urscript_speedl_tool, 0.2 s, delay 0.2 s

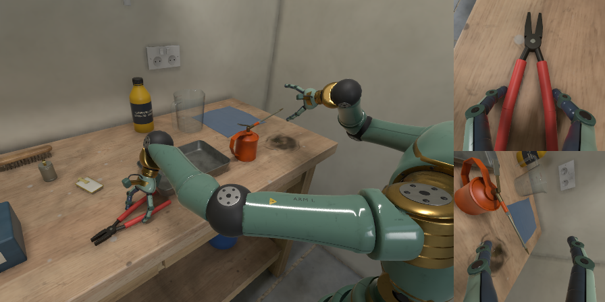R 197 245 692, -60 42 68, -12 -89 44, 83, tips 0 -50 97, 0 49 97. L -193 437 412, -30 87 -40, -80 0 59, 51, tips 0 32 97, 0 -30 97. Camera 447, 3 52 85, 100 -5 0

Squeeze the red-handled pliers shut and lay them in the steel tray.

speedl(in_tool([0.000, 0.000, 0.000, 0.00, 0.00, 0.00]), a=5) # right
rq_move(0) # right
set_thumb([0.000, 0.000, 0.000]) # right
set_index([0.000, 0.000, 0.000]) # right
speedl(in_tool([0.000, 0.000, 0.000, 0.00, 0.00, 0.00]), a=5) # left
rq_move(173) # left
set_thumb([0.000, -0.037, -0.001]) # left
set_index([0.000, 0.058, -0.011]) # left
